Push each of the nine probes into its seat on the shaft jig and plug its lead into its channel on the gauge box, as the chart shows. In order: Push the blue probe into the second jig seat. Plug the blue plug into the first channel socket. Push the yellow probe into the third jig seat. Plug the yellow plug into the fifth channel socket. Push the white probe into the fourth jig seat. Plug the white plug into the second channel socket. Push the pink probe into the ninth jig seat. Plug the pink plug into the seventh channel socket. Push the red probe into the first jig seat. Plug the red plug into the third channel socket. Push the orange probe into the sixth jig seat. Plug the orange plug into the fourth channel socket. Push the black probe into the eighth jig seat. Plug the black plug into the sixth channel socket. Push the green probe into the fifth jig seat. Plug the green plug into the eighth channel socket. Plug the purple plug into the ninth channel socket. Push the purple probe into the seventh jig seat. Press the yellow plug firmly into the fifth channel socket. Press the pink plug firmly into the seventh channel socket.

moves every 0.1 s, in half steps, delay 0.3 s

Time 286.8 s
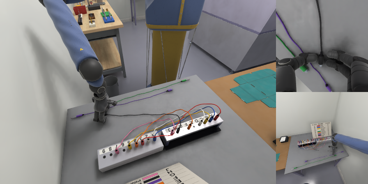C547 R441659354486599503478500402024t500476659i515522659m485523660e402520431

Rt500505499i500497501m500495500
hold
Rt500504500i500497501m500495500
Ri500497501m500495500
Rt500503500m500495500
Rt500498500i500497502m500501500
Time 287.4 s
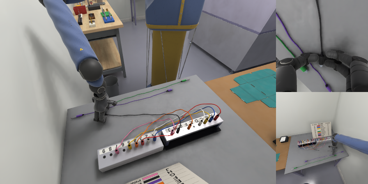C547 R441660354487599503478500402016t500480658i515519658m485518660e402521431

Ri500497502
Ri500497502
Ri500497502
Ri500497501
Ri500497501
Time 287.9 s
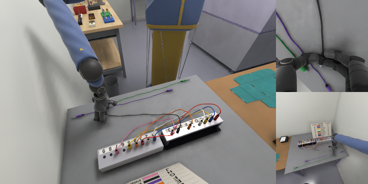C547 R441660354487599503478500402013t500480659i515514659m485517660e402521431

Ri500497501
Rt500501500i500502501
Rt500503499i500501501m500498499
Rt500506498i500499500m500496499
Rt500506497i500497499m500495498
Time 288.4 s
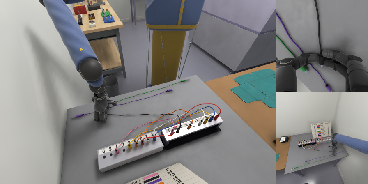C547 R441660354487599503478500402012t500480659i515510659m485517660e402521431

hold
Rt500505498i500496499
Ri500497500m500496498
Rt500505498
Rm500495498
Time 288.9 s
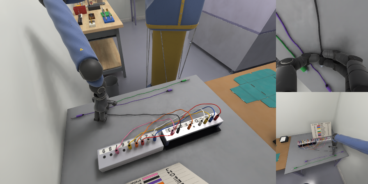C547 R441660354487599503478500402009t500482658i515510658m485516660e402521431

R502496502
R502490502
R502480502
R502468500
R507448493t500504498m500497499e503474493
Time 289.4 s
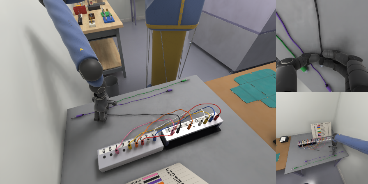C547 R441659354487599503478500402008t500482658i515510659m485515660e402521431

R514432484501500496500e505466491
R527416464501498482500t500505498m500496499e498468498
R536408442503496465500e493476507
R544414429501494453500i500496499e498492502
R549422420502492447500t500506497m500495497e509504491
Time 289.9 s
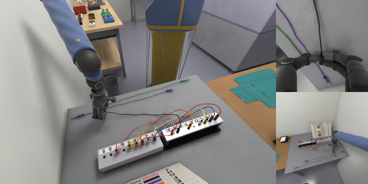C547 R442648352489599503478501402008t500482658i515510659m485516660e401515431

R552424413500492443500i500495498e519508481
R554436417500494443500
R552432415498496444500t500506497m500495498
R554440417498494444500
R554440415496494444500
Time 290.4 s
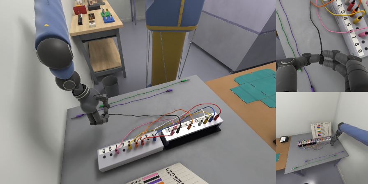C547 R455627332531595505487510401007t500483658i515510660m485515660e402512430

R556444415494496444500
R555454421494498446500e596534423
R553462425494498448500e615532418
R551478426495500450500e622548423
R552502427493500451500e616580436
